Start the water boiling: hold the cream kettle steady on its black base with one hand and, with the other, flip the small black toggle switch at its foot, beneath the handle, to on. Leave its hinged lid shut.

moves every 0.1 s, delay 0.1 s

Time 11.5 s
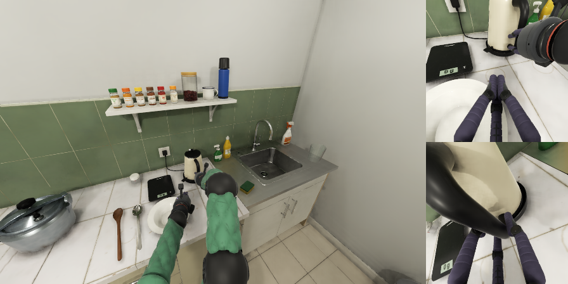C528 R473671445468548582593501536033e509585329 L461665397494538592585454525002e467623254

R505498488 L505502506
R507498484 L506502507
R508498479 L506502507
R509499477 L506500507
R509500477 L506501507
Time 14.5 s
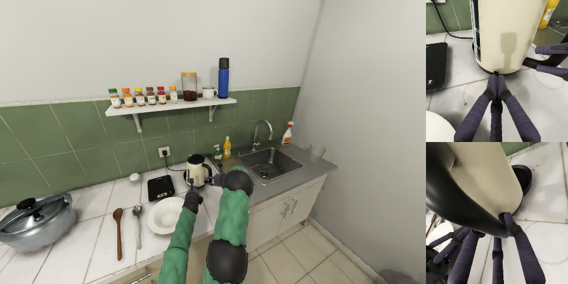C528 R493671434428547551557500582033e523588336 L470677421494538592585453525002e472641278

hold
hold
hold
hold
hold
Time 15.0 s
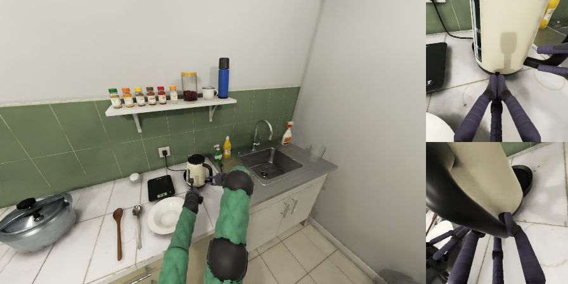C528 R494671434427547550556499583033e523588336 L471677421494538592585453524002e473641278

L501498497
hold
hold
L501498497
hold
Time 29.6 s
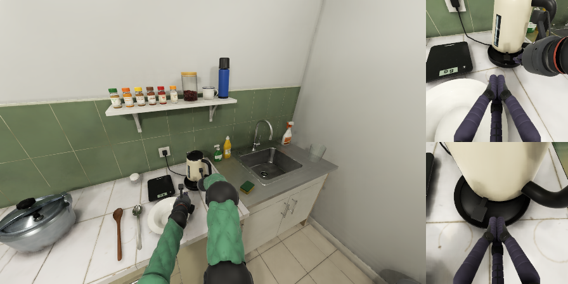C528 R479684435473569567567464565002e509590324 L462665397494538592585453525002e467623254

R508472491500500502500
R512462489501499504500
R518461484499497510500e511480481
R522463480499494516540e513485481
R528464478499493520540e513492481
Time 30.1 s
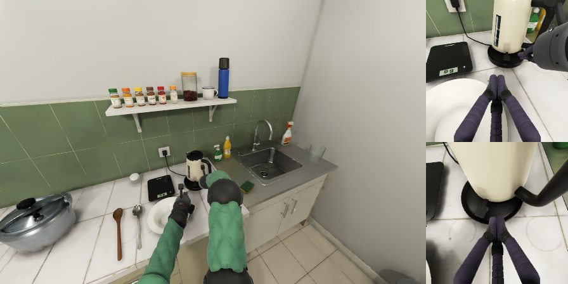C528 R483673431468568566568469566002e513581317 L461665397494538592585453525002e467623255

R532467479499492521540
R537470484499492522540
R539475491498493522540
R537482503499493520540
R532488513499494517540
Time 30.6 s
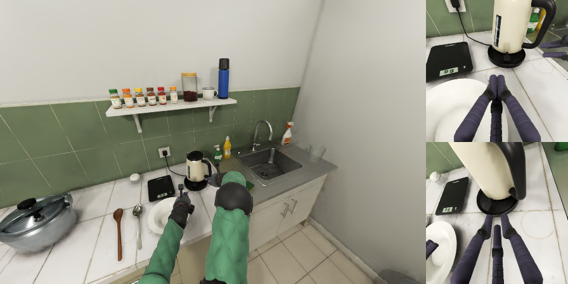C528 R497662425443556560567491573037e518582316 L461666397494538592585453524002e467624255

R523495519500496511524
R516499519500498506500
R508499513
R504499506
hold
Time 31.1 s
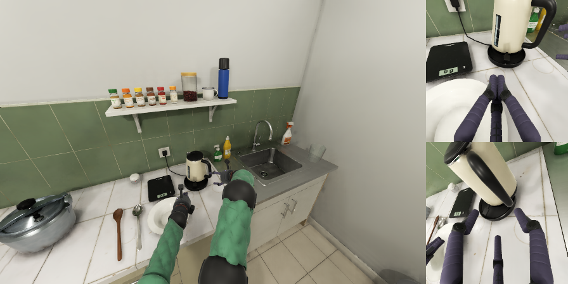C528 R504661431433549556564500577071e522588324 L461666397494538592585454524002e466624254

hold
hold
R496504509502499501500
R491509520503498501500
R483516530505496501500
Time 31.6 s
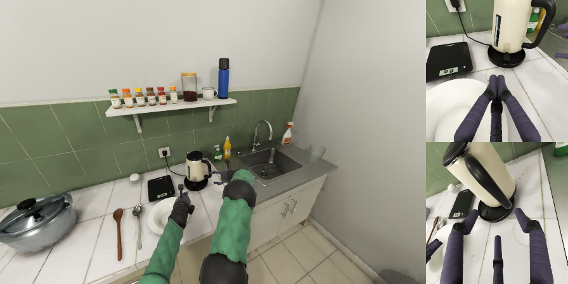C528 R503662435432547557564499577071e523590327 L461666397494537593585453524002e467624255

R478519534506496500500
R475519531506497500500
R476515526504498500485
R480511518
R485508512
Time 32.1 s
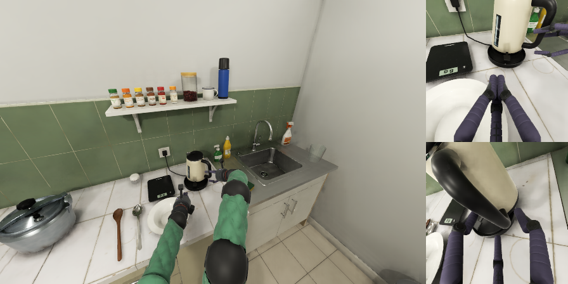C528 R494670447430544556560494580071e522601337 L461666397494538592585453525002e467624254

R491504506501500501500
hold
hold
R500498499500500500460
R500498499500500500460
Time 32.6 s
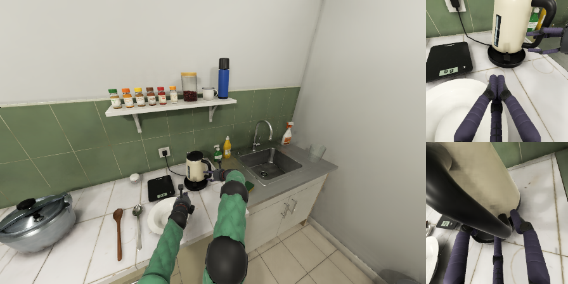C528 R492672449429543556560494580049e521602339 L461666397494538592585453525002e467624254

R500498499500500500460
R501498499500500500465
R501498499
hold
hold
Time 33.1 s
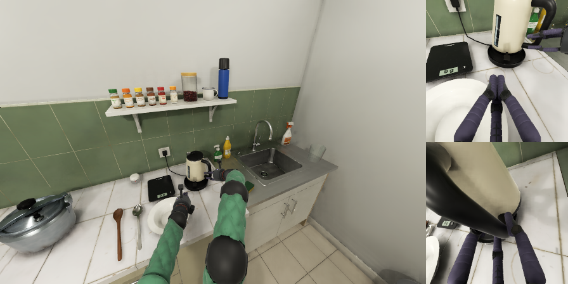C528 R492672449429544555560495580034e521602339 L461666397494538592585453525002e467624255

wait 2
R501498496
R501498493501500500500
R502498489501499500500
R502498486500497499500
R503498484499496499500
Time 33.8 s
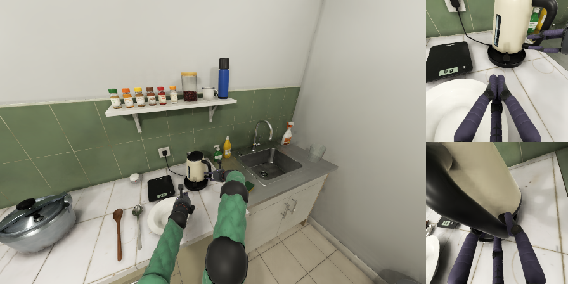C528 R492672447429543556560495580034e521602338 L461666397494538592585453525002e467624254

R502499483499496499500
R502499483499496500500
R502499483499496500500
R501499484498496500500
R501499486498496500500
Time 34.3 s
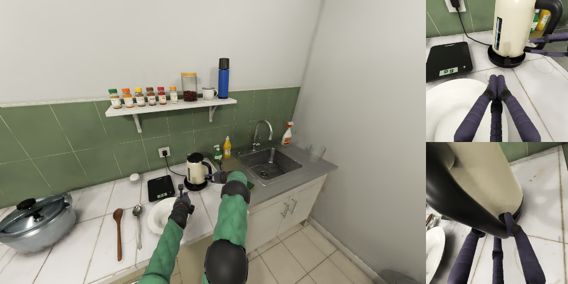C528 R493672441427545551556495583033e522599335 L461666397494538592585453525002e467624254

R501499490497497499500
R501499494496498499500
hold
R501498499500500498500
hold
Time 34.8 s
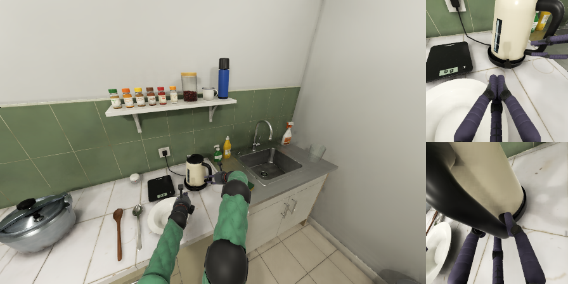C528 R493672439425547547553500585033e522599336 L461666397494538592585453525002e467624254

hold
R501498499500500498500
hold
hold
R501498499500499498500 L505502508501500500500
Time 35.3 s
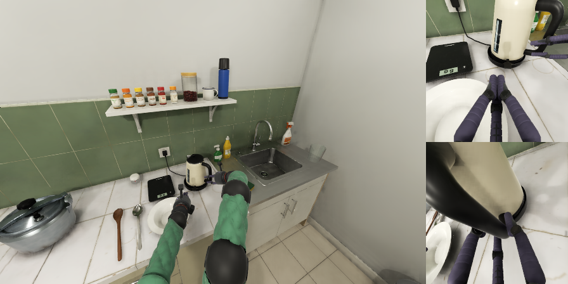C528 R493672439425547547553500585033e522599336 L461666397494538592585453525002e467624255

R501498499500498498500 L510506518
R501498499500496498500 L515511529502499501500
R501498500500495498500 L517513536503498501500e514537535
R500498499500494498500 L517514538504498501500e514539538
R500498499500494498500 L516515538504498500500e513537537
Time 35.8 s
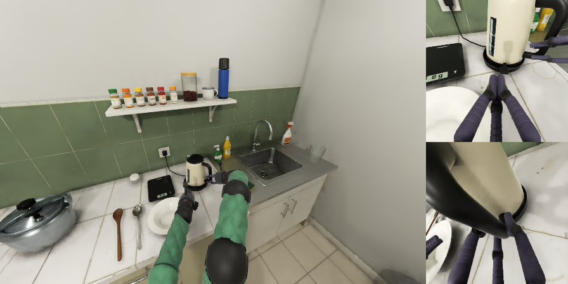C528 R493672439423547544550501587033e522600337 L466670409492536593585454525002e470633265

L514515534504498500500e512534536
R499497498501495498500 L511514530e510531533
R499497499501496499500 L507512523
L504510515
L502506507
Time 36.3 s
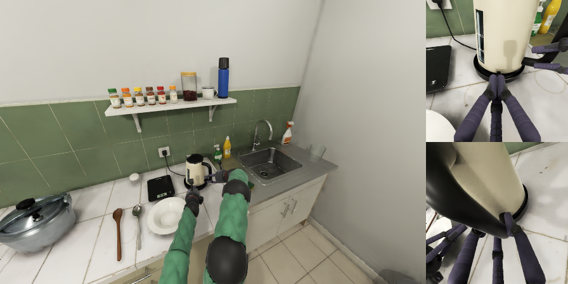C528 R493672439422548540546500589033e523601338 L470676421491533594584453525002e473642275

hold
hold
hold
hold
hold
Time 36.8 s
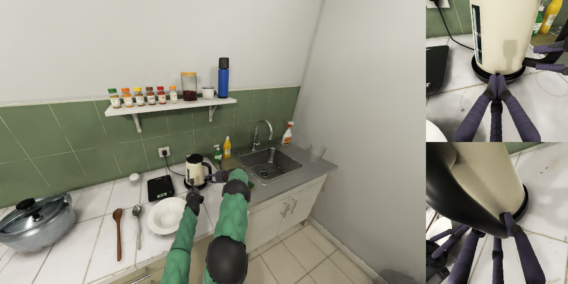C528 R492672439422548540546500589033e523601338 L470677423491533594585453525002e474645278

hold
hold
hold
Le500497501
hold
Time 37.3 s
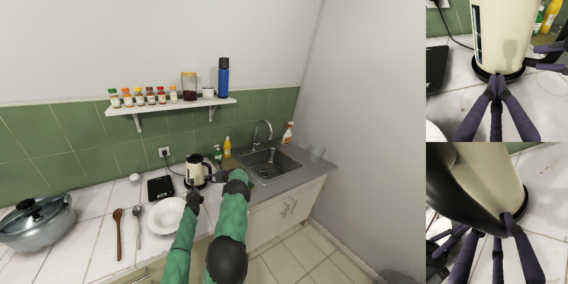C528 R492672439422548540546500589033e523601338 L470677423491533594585453525002e473645278

Le500495504
L501498497501500500500
L500500498503500500500e501511501
L500503498504500500500e502520502
L500504498504500501500e502519501
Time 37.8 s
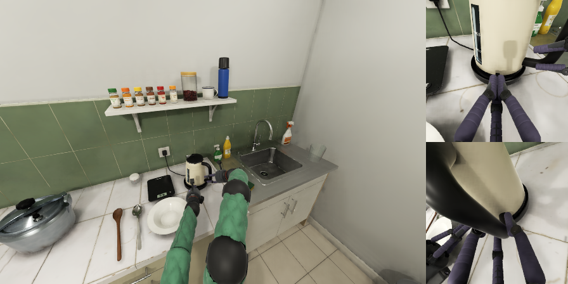C528 R492672439422548540546500589033e523601338 L470678423491531595585452524002e473646278

L500505497
L500506496
L500505496
L500504495
L501505495
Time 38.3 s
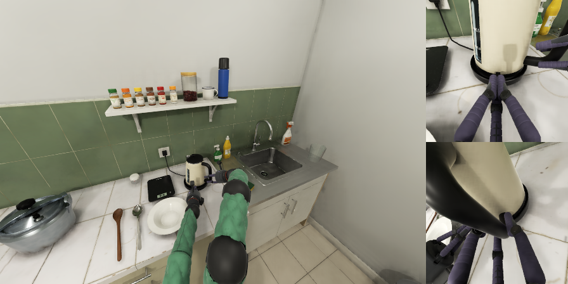C528 R492672439422548540546500589033e523601338 L470681424490529595585452523002e474650279

L501504495
hold
L500500496
hold
hold
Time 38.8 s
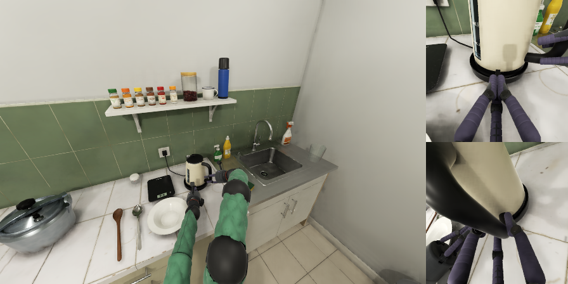C528 R492672439422548540546500589033e523601338 L470683424490529595585452523002e474652279

hold
hold
L501492492
L501484488
L502474482499500500500
L502469476
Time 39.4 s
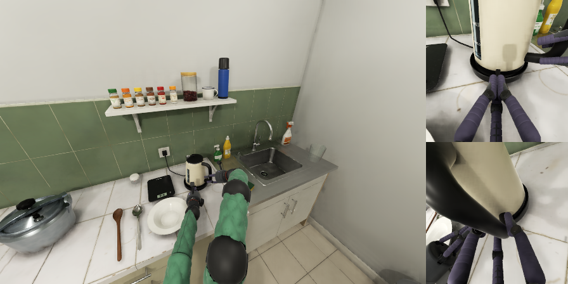C528 R492672439422548540546500589033e523601338 L470680422490528595585452523002e474648276

R498497496501501499500 L503468469497500499500
R497497494501504499500 L504469464496500499500
R495497491501508499500 L504469459495500499540
R492497488501512499500 L505470454494500500540
R491497487501515499500 L505472453493500500540
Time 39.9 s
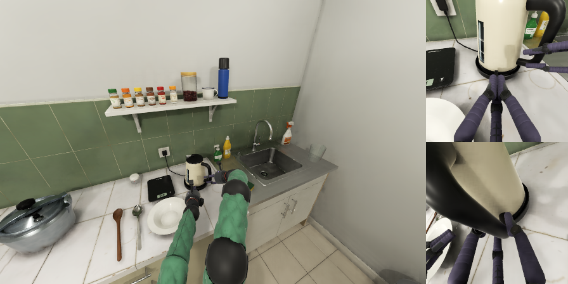C528 R491672437424548544550500586033e521598335 L471668410491532594584452525002e473629265

R490497486501517500500 L505475454493500500540
R490497487501517500500 L504479459494500499540
R490497488501515499500 L503484467495500499540
R491498490500513499500 L503489476497500500532
R493498492500510499500
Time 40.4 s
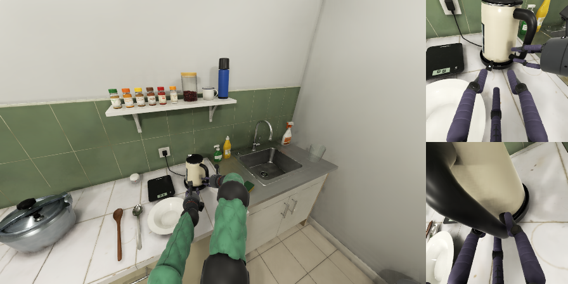C528 R487672433437548561570500572033e517590325 L473660395491539591584454528048e472612253

R495498494500507499500
L501498497499500500500
hold
hold
hold
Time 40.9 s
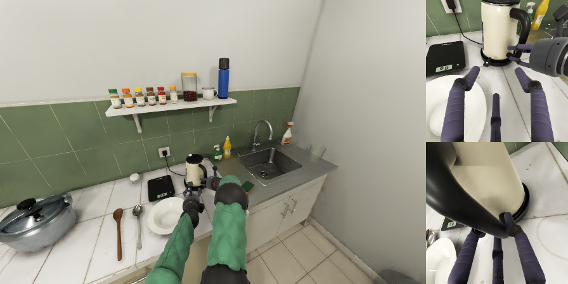C528 R485672432442548566575500566033e516589322 L473659392491541591584454529071e472610253

hold
hold
hold
R501498498500500499533 L500494491
L499489482499500500500
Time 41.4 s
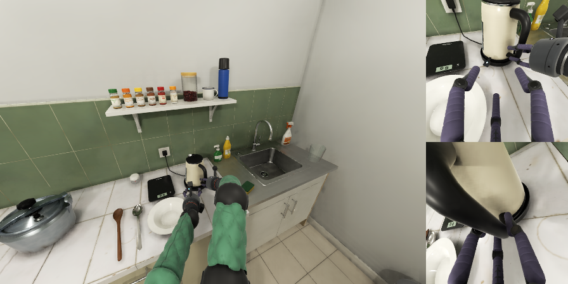C528 R485672432442548566575500566033e516589322 L473659392491541591584454529071e472610253

L495483472498500500500
L490480466497500500500
L481479463496501500500
R501498497 L473479463496501500500
R505494492 L464481466496501499500
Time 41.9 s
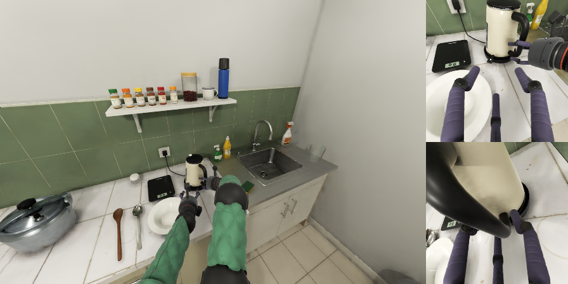C528 R485672432442548566575500566065e516589322 L470653383491543590584455530071e470601244

R510489485 L458484469496501499500
R516483476 L457487474496501500500
R519480467 L459490479496501500500
R518480459502501495500 L466493484
R512483454503502490460 L473496489497500500500
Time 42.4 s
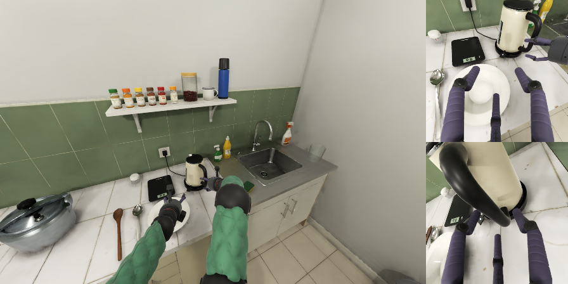C528 R491667424443549566575499566066e516583313 L453647371493548587585456531071e459584235

R497493455504503485460 L484497492
R483505462504503482460
R472519478504503481500 L498499497500500500500
R468529495504503481500 L500499499
R468534511504503480460
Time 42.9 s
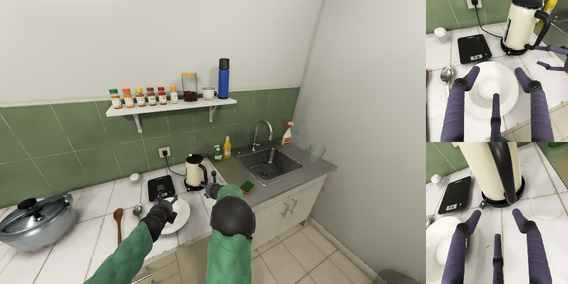C528 R487668410457555571575478562053e513581298 L448646369493550586585457531071e456582236

R472536520504503481460
R477532524503502484474
R482528524502502488500
R488520521
R492514516
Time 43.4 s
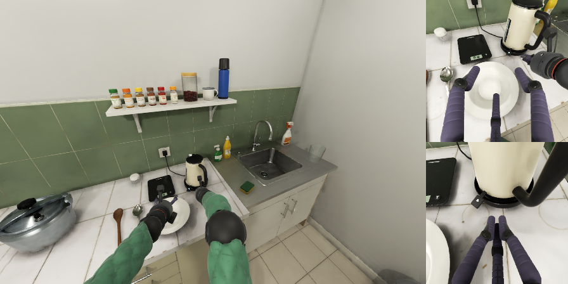C528 R476682419473560575570459558002e509598303 L448646369493550586585457531071e456582235

R497507510
hold
R500499501501500500500
hold
hold
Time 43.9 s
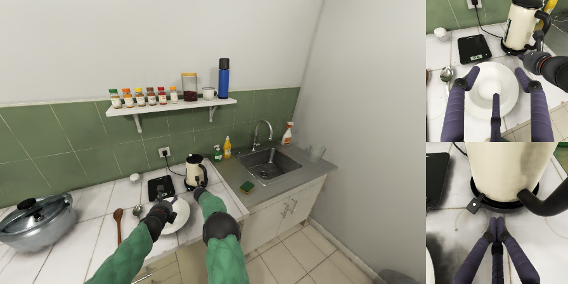C528 R475686422474560575570457558002e508601305 L448646369493550586585457531071e456582235

hold
R500500503
R499504507
R498506511
R498507513
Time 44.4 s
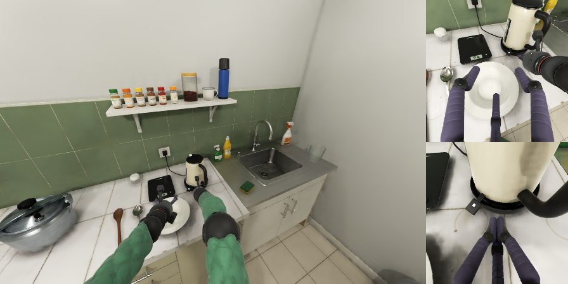C528 R474686424474560576569457558002e508602306 L448646369493550586585457531071e456582235

R498504512
R498502510
R498500508
R498498508
R498498511
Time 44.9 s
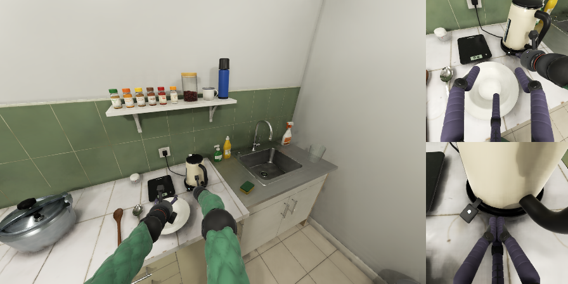C528 R473689429474560575569457558002e507605312 L448646369493550586585457531071e456582236

R497499514
R497500515
R497500516
R497499517
R497499518
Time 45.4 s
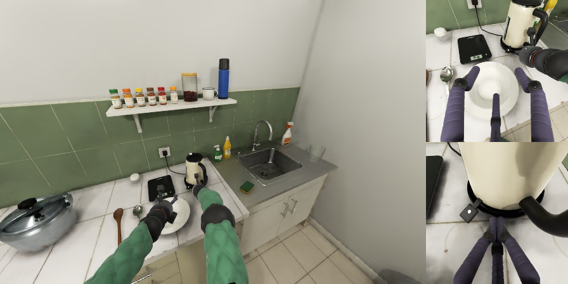C528 R472689434474560576569457558002e506605318 L448646369493550586585457531071e456582236

R497499518
R497499518
R497499518
R497499518
R497499517
